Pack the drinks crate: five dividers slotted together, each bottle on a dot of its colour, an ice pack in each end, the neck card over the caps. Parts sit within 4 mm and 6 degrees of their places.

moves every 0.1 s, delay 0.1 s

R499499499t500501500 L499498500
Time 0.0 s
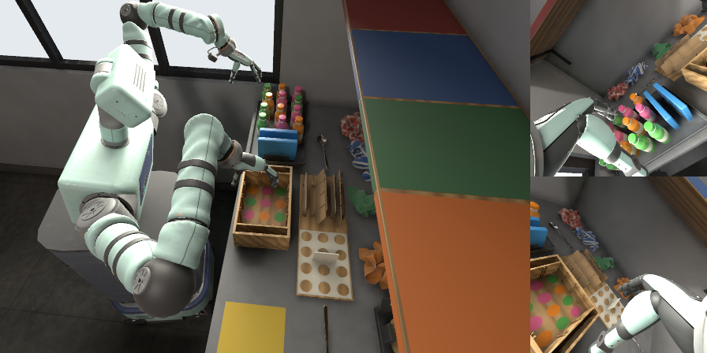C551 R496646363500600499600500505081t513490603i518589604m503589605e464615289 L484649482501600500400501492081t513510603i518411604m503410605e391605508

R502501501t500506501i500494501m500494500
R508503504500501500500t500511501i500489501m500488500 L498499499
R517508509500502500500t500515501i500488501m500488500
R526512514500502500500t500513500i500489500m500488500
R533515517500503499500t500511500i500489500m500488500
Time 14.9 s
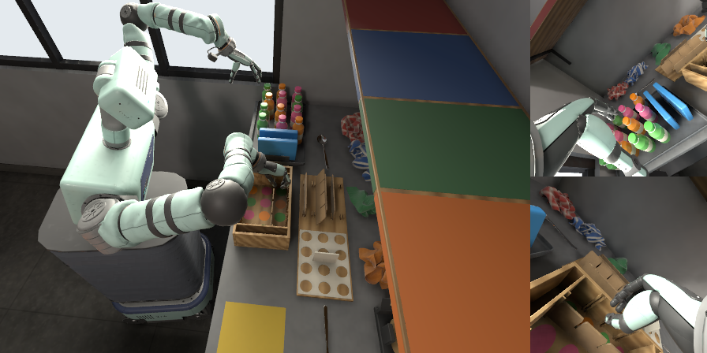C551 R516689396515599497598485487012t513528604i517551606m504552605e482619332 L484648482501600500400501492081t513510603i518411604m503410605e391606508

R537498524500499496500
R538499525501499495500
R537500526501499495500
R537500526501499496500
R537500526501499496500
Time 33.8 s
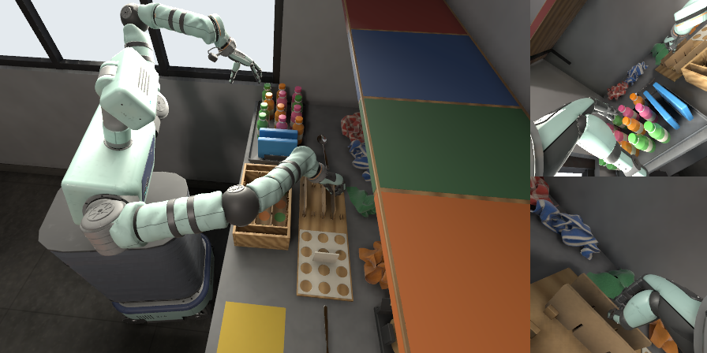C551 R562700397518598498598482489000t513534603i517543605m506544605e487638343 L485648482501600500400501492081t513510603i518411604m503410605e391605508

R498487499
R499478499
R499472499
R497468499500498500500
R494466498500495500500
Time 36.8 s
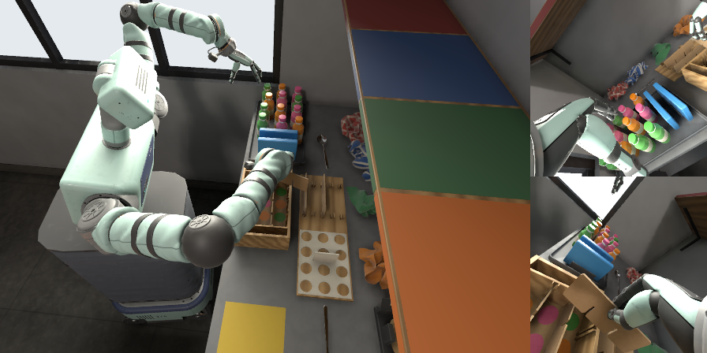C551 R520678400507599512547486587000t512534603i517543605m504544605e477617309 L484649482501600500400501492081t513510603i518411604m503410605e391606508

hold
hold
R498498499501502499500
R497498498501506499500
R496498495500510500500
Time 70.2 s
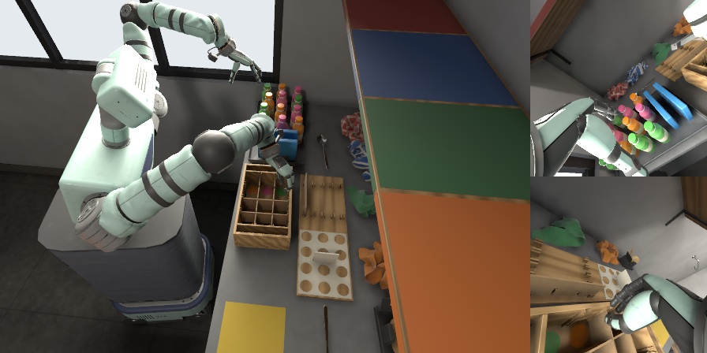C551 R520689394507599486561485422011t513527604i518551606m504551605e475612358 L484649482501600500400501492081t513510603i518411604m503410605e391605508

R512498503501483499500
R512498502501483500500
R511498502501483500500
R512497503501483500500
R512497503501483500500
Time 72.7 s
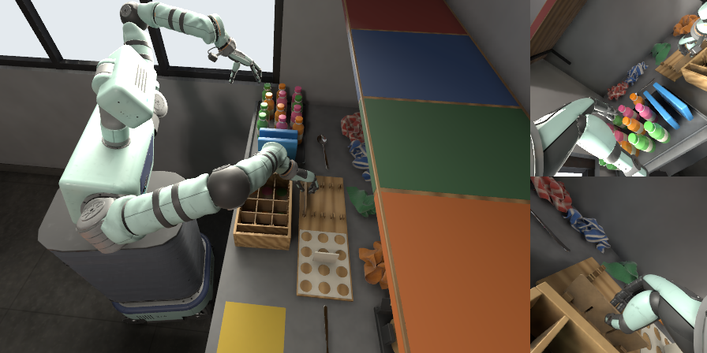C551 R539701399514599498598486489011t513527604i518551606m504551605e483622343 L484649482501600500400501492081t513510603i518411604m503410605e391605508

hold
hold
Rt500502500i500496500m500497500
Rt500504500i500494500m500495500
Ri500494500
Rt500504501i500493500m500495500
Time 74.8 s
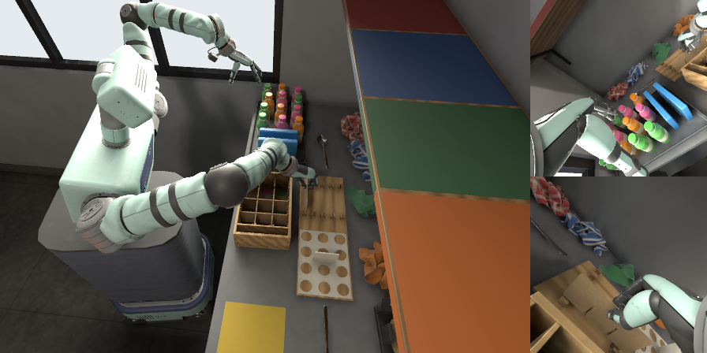C551 R539695399514599498598486489000t513534603i517543605m505544604e482619342 L484649482501600500400501492081t513510603i518411604m503410605e391605508

R498468499500503500500
R496467500500506500500
R492472500500510500500
R489478499500514500500
R488486497499516500500
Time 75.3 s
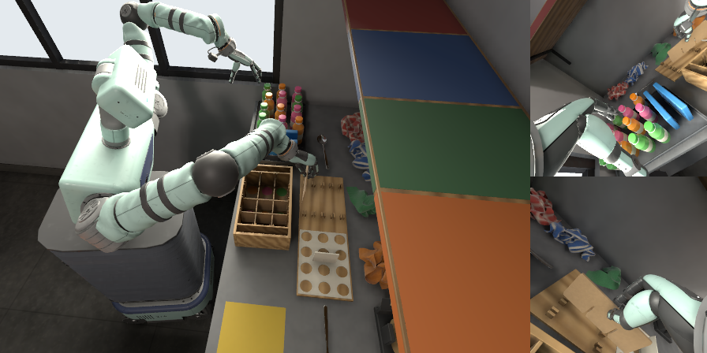C551 R536680399513599497597486478000t513534603i517543605m505544604e478610342 L484649482501600500400501492081t513510603i518411604m503410605e391605508

R487493496499517499500
R486497496499518499500
R485498495499518500500
R486498494499517500500e498502513
R486499494499517500500
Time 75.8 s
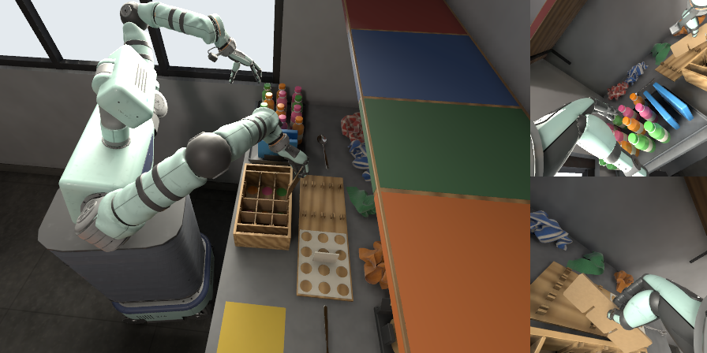C551 R529677397512599491584485447000t513534603i517543605m505544604e474606350 L484649482501600500400501492081t513510603i518411604m503410605e391605508

R486500495499517500500
R487500496499517499500
R486499495499517499500
R486499494499517500500
R486499494500518500500
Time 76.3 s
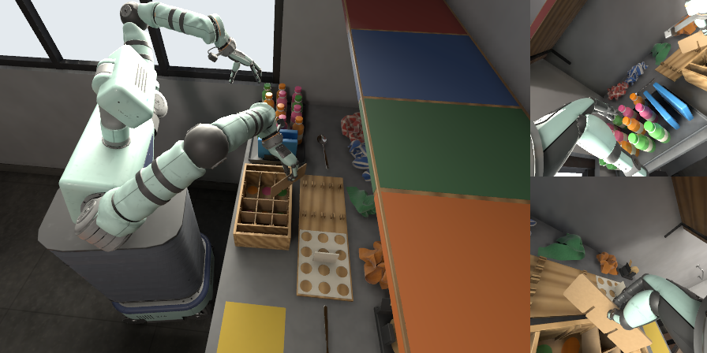C551 R521678395510599486562483423000t513534603i517543605m505544604e472606357 L484649482501600500400501492081t513510603i518411604m503410605e391605508

R486499495500518500500
R486499495499517500500
R486500495499517500500
R485500495499517500500
R485500494499517499500
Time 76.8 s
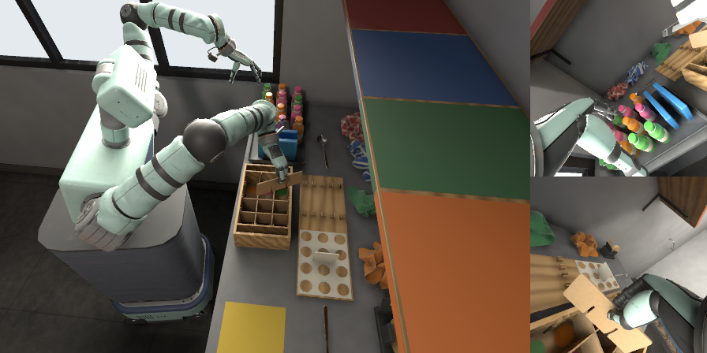C551 R513678392505598483533482407000t513534603i517543605m505544604e470608362 L484649482501600500400501492081t513510603i518411604m503410605e391605508

R486500494499517499500
R487500495499517500500
R487499495500517500500
R487499496500515500500
R490499496499511500500t505526486
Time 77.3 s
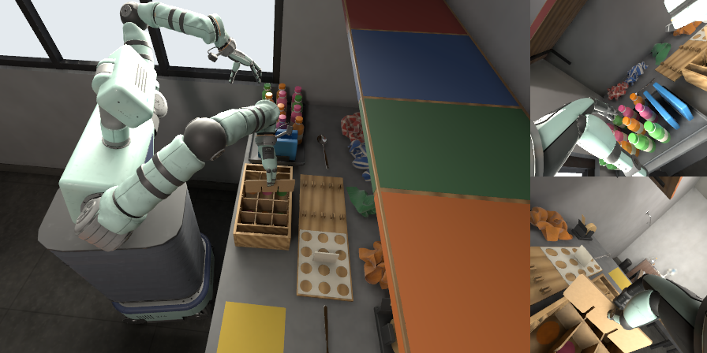C551 R505679390500598481498481402000t513534603i517543605m505544604e470609365 L484649482501600500400501492081t513510603i518411604m503410605e391605508

R494499497499507500500
R497499498500504500500
hold
hold
Re505505497
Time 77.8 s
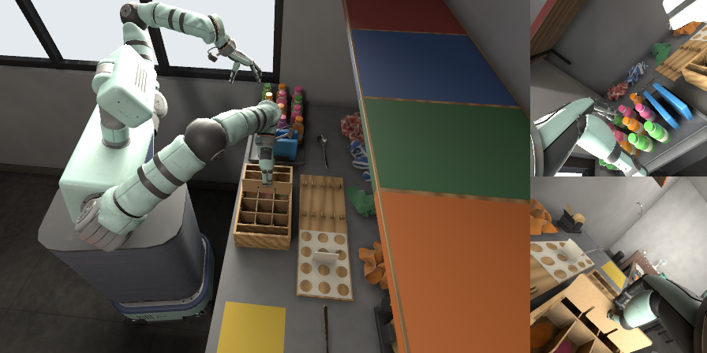C551 R504679390499598480491480402000t513534603i517543605m505544604e470609365 L484649482501600500400501492081t513510603i518411604m503410605e391605508

Re510510492
Re512513491
Re511513491
hold
R498499499e504507498
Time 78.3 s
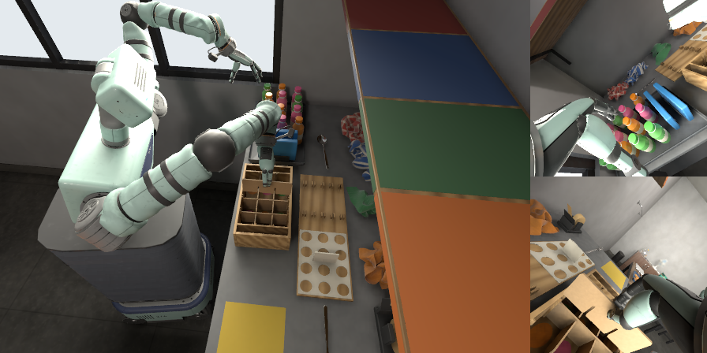C551 R504679389498598481491480402000t513534603i517543605m505544604e475614361 L484649482501600500400501492081t513510603i518411604m503410605e391605508

hold
hold
hold
hold
B501505500
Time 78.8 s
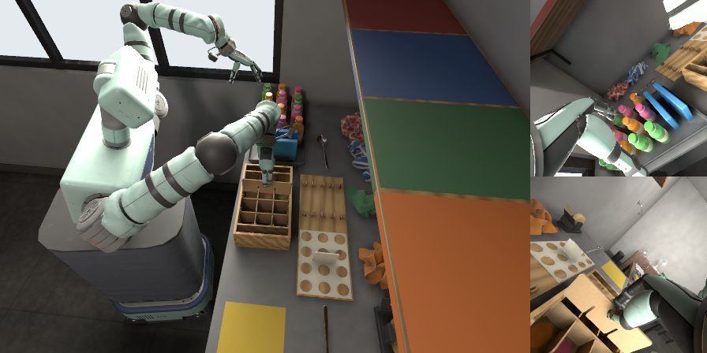C551 R504679390499598480491480402000t513534603i517543605m505544604e475615360 L484649482501600500400501492081t513510603i518411604m503410605e391606508

B502517500
B504527500
B504527500
B502518500
hold
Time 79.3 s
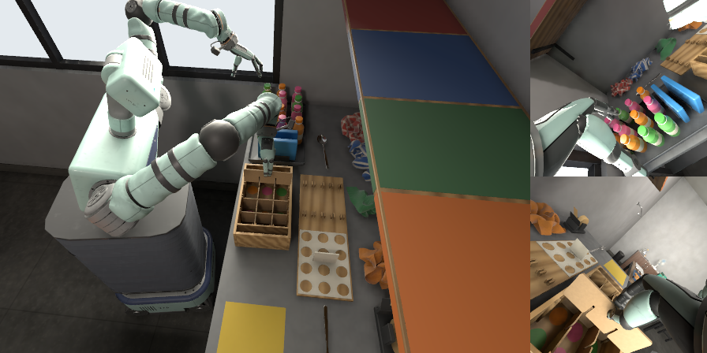C551 R505679402498598480491480402000t513534603i517543605m505544604e476615370 L485649494501600499400501492081t513510603i518411604m503410605e392606517

hold
hold
hold
hold
hold
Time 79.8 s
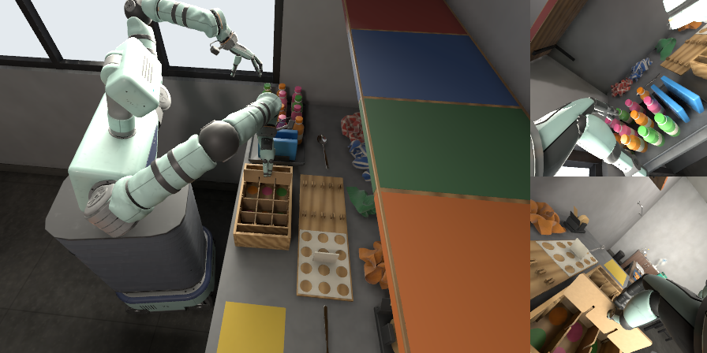C551 R505679401498598480491480402000t513534603i517543605m505544604e476615371 L485649493501600500400501492081t513510603i518411604m503410605e392606519

hold
hold
hold
hold
hold
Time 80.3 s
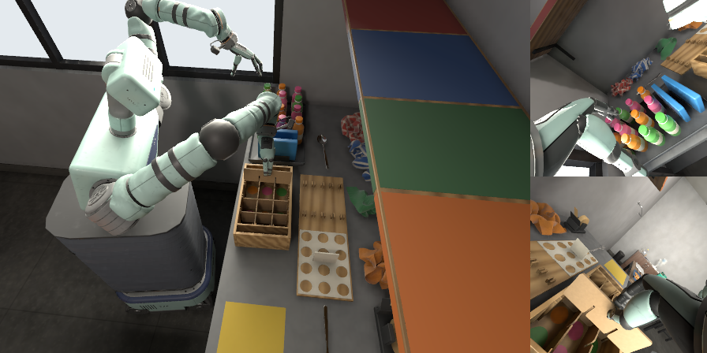C551 R505679400498598481491481402000t513534603i517543605m505544604e476615371 L485648493501600500400501492081t513510603i518411604m503410605e392606519

R498500500
R498501499501500499500e499500502
R498502498
R498503499501500499500
R498503499501500499500
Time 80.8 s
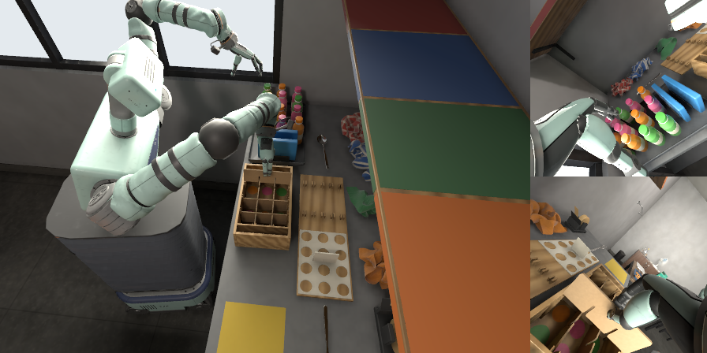C551 R504680401499598481491481402000t513534603i517543605m505544604e476615371 L485649493501600500400501492081t513510603i518411604m503410605e392606519

R498503499501500499500i498479489
R498502499
R498502499
R499503499500500499500
R499502499i497481489
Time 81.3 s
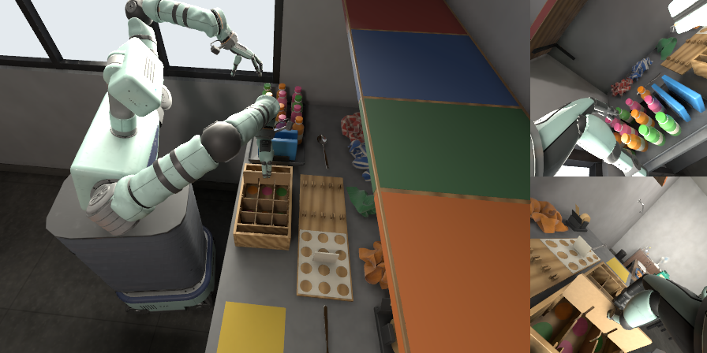C551 R504683401501598482491482402000t514534604i518543605m505544604e477616370 L485649493501600500400501492081t513510603i518411604m503410605e392606519

hold
hold
R498500498
R498500498500501501500
R499500499500502501500
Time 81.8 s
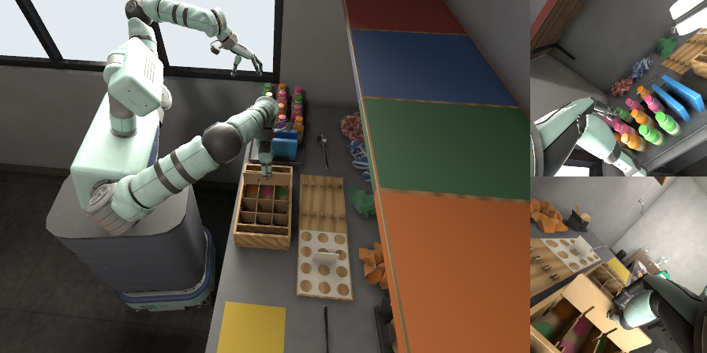C551 R504684401501598482490482402000t514534604i519543605m506544604e477617370 L485649493501600500400501492081t513510603i518411604m503410605e392606519

R499501499500502500500
R499502499t505526486i497481490
R499503499
R499504499
R499503499
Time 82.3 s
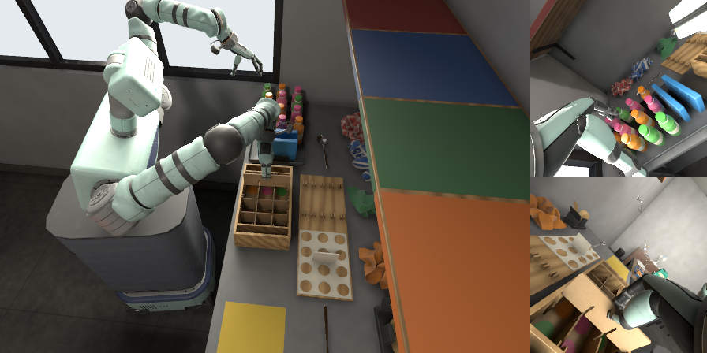C551 R504685401500598482489482402000t514534603i518543605m506544604e478618371 L485649493501600500400501492081t513510603i518411604m503410605e392606519

R499502499
R499502499
hold
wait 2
R499499498
R499500498
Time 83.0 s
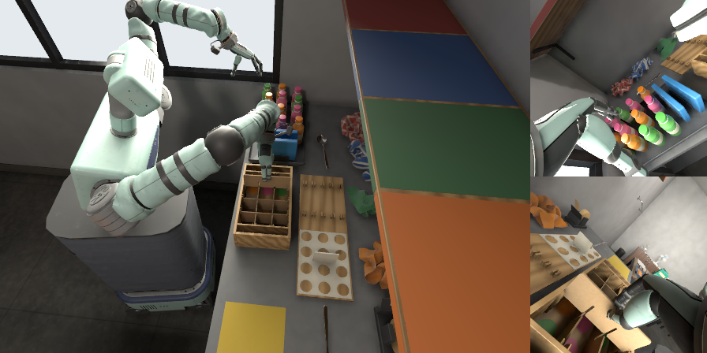C551 R504687401500598482489482402000t514534603i518543605m506544604e478619371 L485649493501600500400501492081t513510603i518411604m503410605e392606519

R499501499500500501500
R499502499
R500504499
R500505499
R499506499
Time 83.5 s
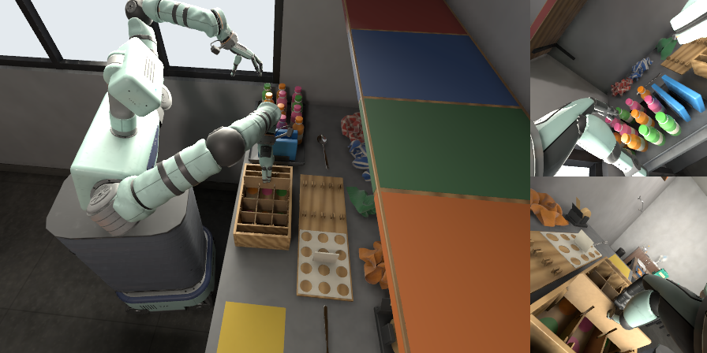C551 R504689401499598482489482402000t514534603i518543605m506544604e479621371 L485649493501600500400501492081t513510603i518411604m503410605e392606519

R498507499
R499507498
R499507498
R498506499
R498506499
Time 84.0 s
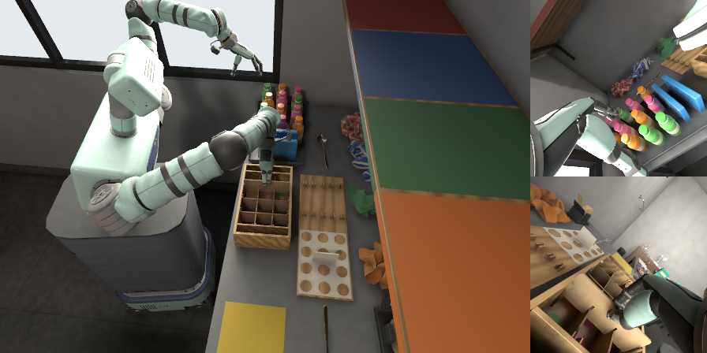C551 R504694401499598482489482402000t514534603i518543605m506544604e480624371 L485649493501600500400501492081t513510603i518411604m503410605e392606519

R499505499
R499503499
R499501499
hold
hold
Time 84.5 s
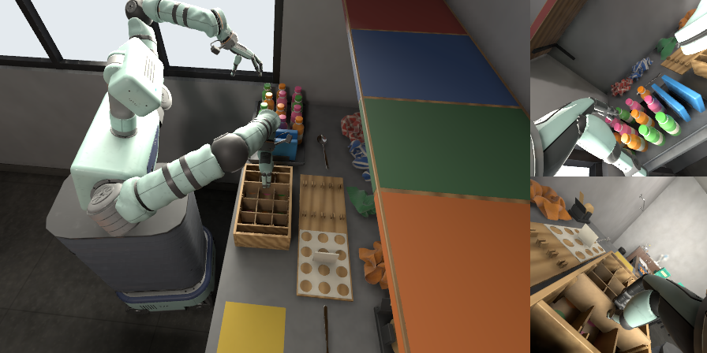C551 R504696401499598482489482402000t514534603i518543605m506544604e481626371 L485649493501600500400501492081t513510603i518411604m503410605e392606519

R499500498
R499502498
R499504499
R499506499
R499506499
R499505499
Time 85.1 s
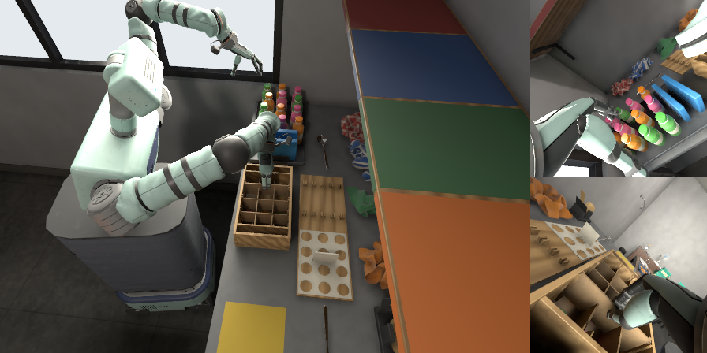C551 R504698401499598482489482402000t514534603i518543605m506544604e481628371 L485649493501600500400501492081t513510603i518411604m503410605e392606519

R499505499
R499505499
R499504498
R499502498
hold
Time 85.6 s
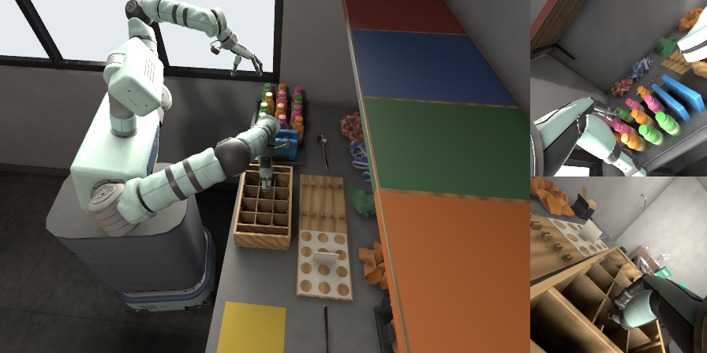C551 R504702401499598482489482402000t514534603i518543605m506544604e482630372 L485649493501600500400501492081t513510603i518411604m503410605e392606519

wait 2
Rt502514495i499489496m499495498
Rt500499500i500499500m500499500
Ri500501500m500501500
Rt500499500i500502500m501502500
Rt500499499i500502499m501503499
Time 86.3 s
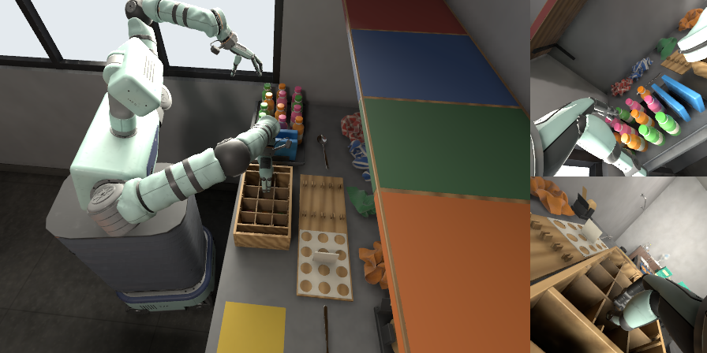C551 R504702401499598482489482402001t514532604i518545606m506545605e482630372 L485649493501600500400501492081t513510603i518411604m503410605e392606519

Rt500498500i500503500m501503500
Rt500497500i500504500m500503500
Rt500497500i499503500
Rt500498500i499504499m499502500
Rm498502500
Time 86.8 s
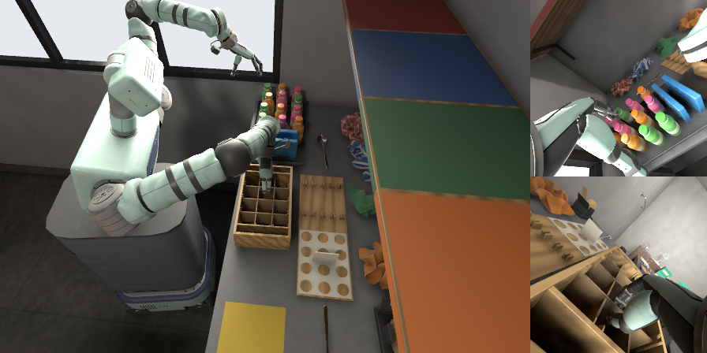C551 R504702401499598482489482402007t513529604i518548605m506549605e482630372 L485649493501600500400501492081t513510603i518411604m503410605e392606519

R499499499i500502500
Rt499499501
hold
R499496499
R499492499
R499485499m499501500
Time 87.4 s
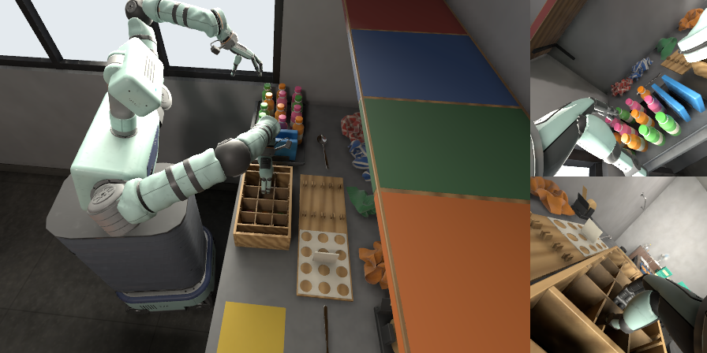C551 R504702401499598482489482402011t513527605i518551605m504551605e482630372 L485649493501600500400501492081t513510603i518411604m503410605e392606519

R498477499
R498473497
R498473495
R498474487
R497477476
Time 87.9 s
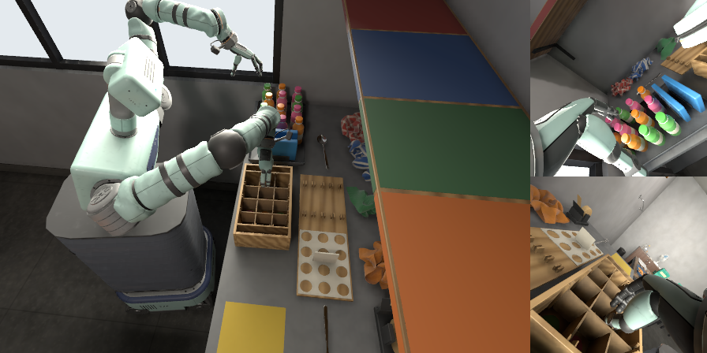C551 R504690400500598482489482402011t513527605i518551605m503551605e479621370 L485649493501600500400501492081t513510603i518411604m503410605e392606519

R497481466e502485467
R496485458
R495489453
R495492449501500501500
R495494448
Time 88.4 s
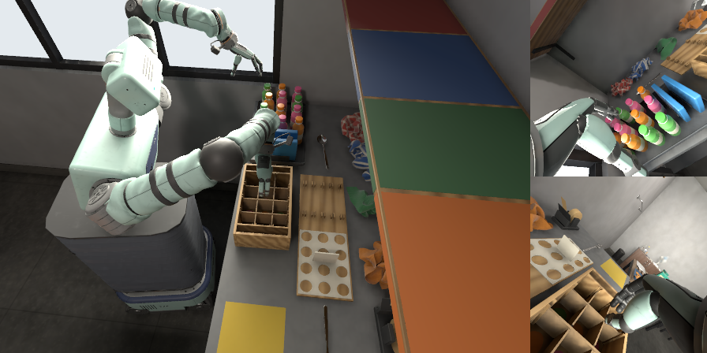C551 R502681381500598483489483402011t513527605i518551605m503551605e479611351 L485649493501600500400501492081t513510603i518411604m503410605e392606519

R494496448
R494497448
R493497446500500500500
R493498445
R494498445500500501500e479501456
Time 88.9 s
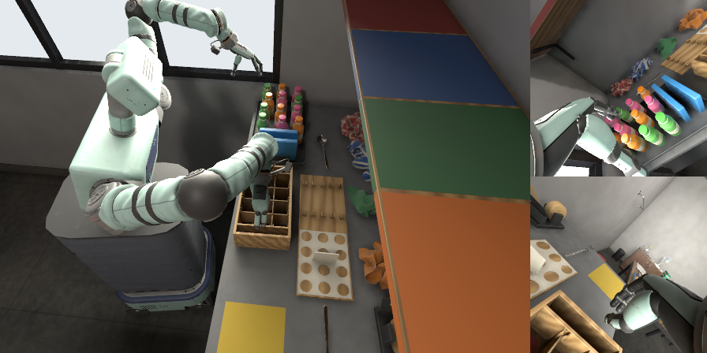C551 R500679353499599484490485402011t513527605i518551605m503551605e473607324 L485649493501600500400501492081t513510603i518411604m503410605e392606519

R495497445
R496497446500500500500
R496495446500499500500
R495496445
R495496447500500500500e471512466
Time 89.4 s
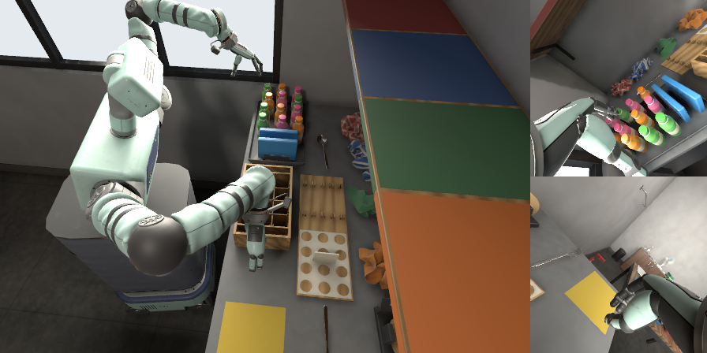C551 R498678323499599486491486401011t513527605i518551605m503552605e458607300 L485648493501600500400501492081t513510603i518411604m503410605e392606519

R495496450e472519467
R496497458
R497498472e485513485
R498497484499500500500
hold
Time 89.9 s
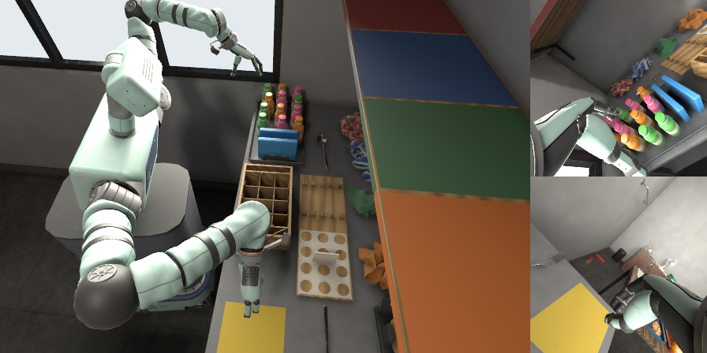C551 R496677299499599487491487401011t513527605i518551605m503552605e443615284 L485648493501600500400501492081t513510603i518411604m503410605e392606519

hold
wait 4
R499498500
hold
hold
R499498500 B500499500
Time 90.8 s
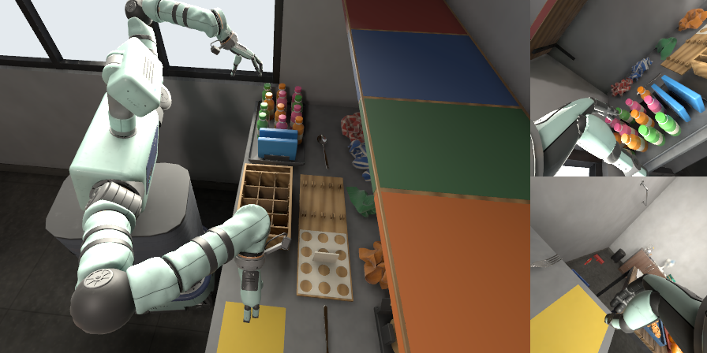C551 R496677297498599487491487401011t513527605i518551605m503552605e442615284 L485648493501600500400501492081t513510603i518411604m503410605e392606519

B500490500
B500476500
B500465501
B500464501
B500472500
